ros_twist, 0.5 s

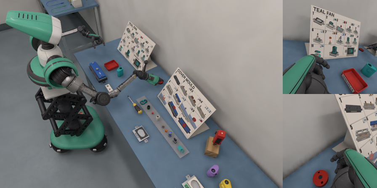R 713 -321 74, 60 33 -73, 48 -88 0, 56, tips 15 -1 124, 15 95 126, 6 43 74, -10 40 66, -21 39 60. L 462 264 123, -7 -81 -58, -100 8 0, 51, tips 16 -1 125, 15 -92 126, 6 -43 74, -10 -40 66, -21 -39 59. Base. Camera 6 -1195 1237, 34 54 -77, 85 -52 1

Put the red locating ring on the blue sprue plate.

right_twist: {linear: {x: 0.017, y: 0.001, z: -0.014}, angular: {x: -0.01, y: 0.01, z: -0.06}}
right_gripper: {position: 0.055}
right_thumb: {thumb_x: 0.000, thumb_y: 0.000, thumb_z: 0.000}
right_index: {index_x: 0.000, index_y: 0.000, index_z: 0.000}
right_middle: {middle_x: 0.000, middle_y: 0.000, middle_z: 0.000}
right_ring: {ring_x: 0.000, ring_y: 0.000, ring_z: 0.000}
right_little: {little_x: 0.000, little_y: 0.000, little_z: 0.000}
left_twist: {linear: {x: 0.000, y: 0.000, z: 0.000}, angular: {x: 0.00, y: 0.00, z: 0.00}}
left_gripper: {position: 0.052}
left_thumb: {thumb_x: 0.000, thumb_y: 0.000, thumb_z: 0.000}
left_index: {index_x: 0.000, index_y: 0.000, index_z: 0.000}
left_middle: {middle_x: 0.000, middle_y: 0.000, middle_z: 0.000}
left_ring: {ring_x: 0.000, ring_y: 0.000, ring_z: 0.000}
left_little: {little_x: 0.000, little_y: 0.000, little_z: 0.000}
cmd_vel: {linear: {x: 0.000, y: 0.000}, angular: {z: 0.000}}
